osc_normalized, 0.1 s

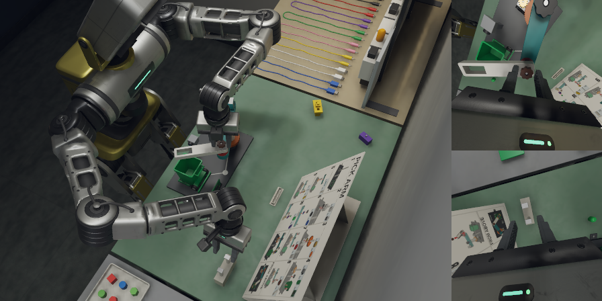R 494 -261 133, 0 -26 -97, -100 -1 0, 42. L 339 5 189, 0 0 -100, 92 38 0, 33. Base. Camera 739 -546 1231, -31 43 -85, 88 48 -7

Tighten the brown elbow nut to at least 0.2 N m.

[0.000, 0.000, 0.000, 0.000, 0.000, 0.000, 0.24, 0.000, 0.000, 0.000, 0.000, 0.000, 0.296, 0.40, 0.000, 0.000, 0.000]
